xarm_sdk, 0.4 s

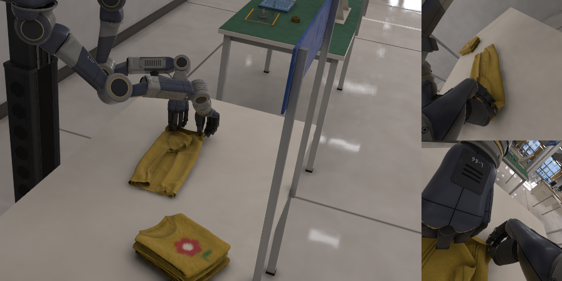R 473 218 29, 1 -6 -100, 0 100 -6, 0, tips 17 44 122, 22 57 125, 4 55 125, -12 51 122, -28 52 109. L 359 198 30, 1 -7 -100, -40 91 -7, 0, tips 15 -40 123, 18 -56 126, 4 -53 124, -13 -49 122, -28 -51 109. Base. Camera 1128 -1479 1051, -29 81 -50, 91 40 11
right.set_servo_cartesian([473.3, 218.4, 29.3, -176.8, 0.4, -179.9])
right.set_gripper_position(0)
right.move_thumb(16.5, 43.6, 122.0)
right.move_index(22.5, 56.6, 125.2)
right.move_middle(3.6, 55.0, 124.7)
right.move_ring(-12.5, 50.6, 121.8)
right.move_little(-27.7, 52.1, 109.0)
left.set_servo_cartesian([359.1, 198.1, 29.8, -176.3, -0.9, -156.3])
left.set_gripper_position(0)
left.move_thumb(14.9, -40.3, 122.7)
left.move_index(18.3, -55.7, 125.7)
left.move_middle(3.7, -53.1, 124.5)
left.move_ring(-12.9, -49.1, 122.0)
left.move_little(-27.7, -50.7, 109.2)
base.move(0.0, 0.0, 0.0)

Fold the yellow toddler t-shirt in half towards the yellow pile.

right.set_servo_cartesian([474.7, 208.4, 59.8, -177.6, 0.4, -179.8])
right.move_thumb(19.1, 66.0, 110.8)
right.move_index(20.1, 39.8, 118.0)
right.move_middle(4.3, 47.4, 120.9)
right.move_ring(-12.5, 50.8, 121.8)
right.move_little(-27.5, 52.8, 109.0)
left.set_servo_cartesian([361.0, 189.4, 60.7, -177.2, -0.9, -156.3])
left.move_thumb(19.3, -66.7, 109.9)
left.move_index(19.2, -36.9, 117.7)
left.move_middle(4.4, -45.2, 120.7)
left.move_ring(-12.9, -48.3, 122.0)
left.move_little(-27.6, -50.2, 109.2)
base.move(0.1, 0.0, 0.0)
